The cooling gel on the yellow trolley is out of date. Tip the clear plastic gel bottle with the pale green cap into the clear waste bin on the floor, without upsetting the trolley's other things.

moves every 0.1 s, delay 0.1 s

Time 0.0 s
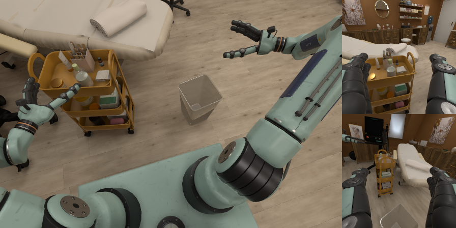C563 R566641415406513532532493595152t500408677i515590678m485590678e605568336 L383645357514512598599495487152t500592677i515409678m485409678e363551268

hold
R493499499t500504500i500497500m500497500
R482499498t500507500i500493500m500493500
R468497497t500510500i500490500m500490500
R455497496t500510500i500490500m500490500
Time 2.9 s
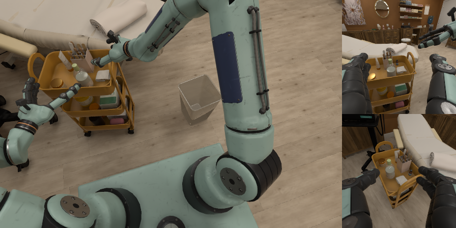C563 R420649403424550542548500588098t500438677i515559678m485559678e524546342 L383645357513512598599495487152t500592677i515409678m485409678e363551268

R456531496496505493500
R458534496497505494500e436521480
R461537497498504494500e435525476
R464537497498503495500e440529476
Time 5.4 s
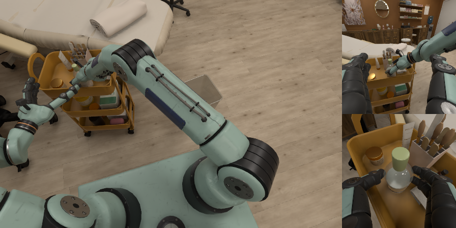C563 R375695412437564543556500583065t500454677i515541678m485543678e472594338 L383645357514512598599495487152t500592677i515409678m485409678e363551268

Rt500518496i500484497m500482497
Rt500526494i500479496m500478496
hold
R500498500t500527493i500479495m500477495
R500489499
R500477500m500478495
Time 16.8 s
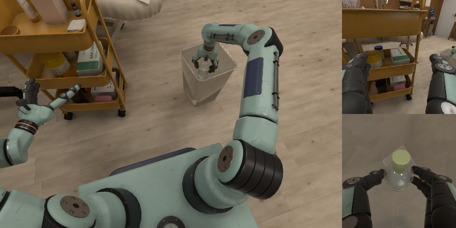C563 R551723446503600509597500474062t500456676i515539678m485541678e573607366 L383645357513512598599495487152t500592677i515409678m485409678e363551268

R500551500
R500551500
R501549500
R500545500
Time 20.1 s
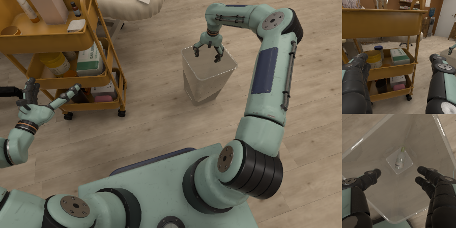C563 R551692445503599510597500474092t500442676i515557678m485556678e577589362 L383645357514512598599495487152t500592677i515409678m485409678e363551268

R500445496
R500447496500500500500
R499451496
R500462496
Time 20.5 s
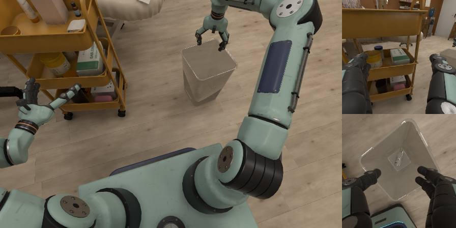C563 R551669444503599511597500474092t500442676i515557678m485556678e578575357 L383645357514512598599495487152t500592677i515409678m485409678e363551268

R501474498
R500487499
hold
hold
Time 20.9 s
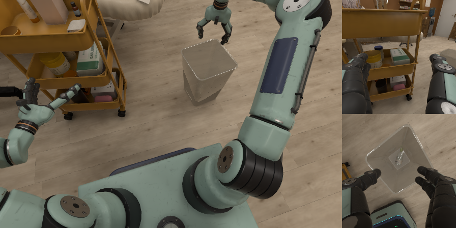C563 R551660443503599511597500474092t500442676i515557678m485556678e578569354 L383645357514512598599495487152t500592677i515409678m485409678e363551268

R500500500
hold
hold
hold
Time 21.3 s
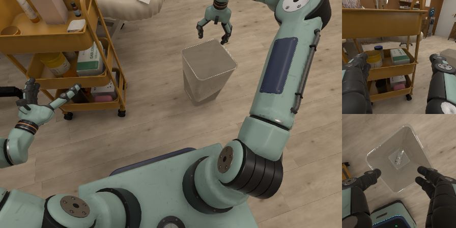C563 R551660443503599510597500474092t500442676i515557678m485556678e578569354 L383645357514512598599495487152t500592677i515409678m485409678e363551268

hold
hold
hold
hold
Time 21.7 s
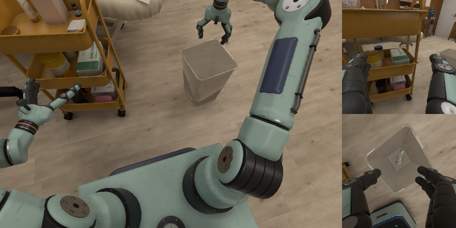C563 R551660443503599510597500474092t500442676i515557678m485556678e578569354 L383645357514512598599495487152t500592677i515409678m485409678e363551268

hold
hold
hold
hold
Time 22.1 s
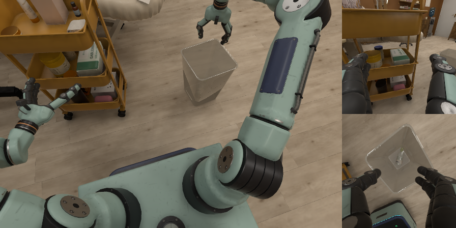C563 R551660443503599510597500474092t500442676i515557678m485556678e578569354 L383645357514512598599495487152t500592677i515409678m485409678e363551268

done
